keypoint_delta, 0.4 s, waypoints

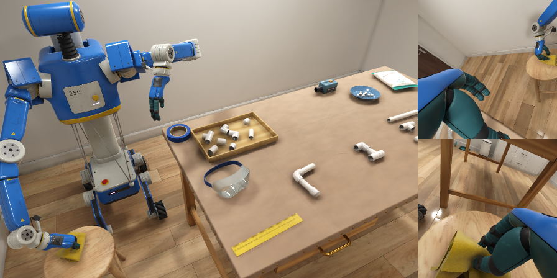R -617 1070 634, -7 94 32, 100 7 0, 10, tips 13 26 125, 23 50 126, 3 52 126. L -222 607 934, 0 100 0, 13 0 99, 75, tips 15 -2 124, 21 -92 125, 4 -92 125. Base. Camera 1571, -2 63 78, 100 4 0

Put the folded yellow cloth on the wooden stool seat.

R496502508562509483542498483t503520495i498491496m501493496 L500500500501501504500501495t500501500i500500500m500500500 B500500500
